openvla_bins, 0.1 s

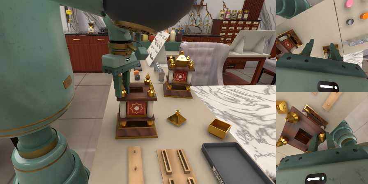R -49 -1 482, -1 90 44, -57 35 -74, 26. L -15 -221 750, -2 90 44, 52 -37 77, 54. Base. Camera 386, 2 -90 -44

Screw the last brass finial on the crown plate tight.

128 128 128 128 136 132 52 128 128 128 128 128 128 124 128 128 128
